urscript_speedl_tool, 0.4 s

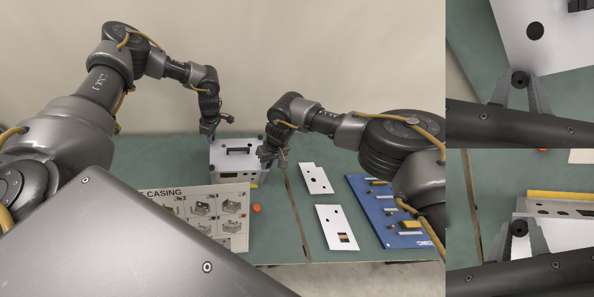R 182 579 376, 0 100 0, -95 0 -32, 24. L -51 579 522, 0 100 0, -42 0 -91, 24. Base. Camera 733, 0 78 63, 100 0 0

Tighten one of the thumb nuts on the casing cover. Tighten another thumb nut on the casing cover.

speedl(in_tool([-0.001, 0.000, 0.000, -0.01, 0.00, 1.27]), a=5) # right
rq_move(164) # right
speedl(in_tool([-0.003, 0.000, 0.000, 0.00, 0.00, 1.25]), a=5) # left
rq_move(164) # left
set_base([0.000, 0.000, 0.000])
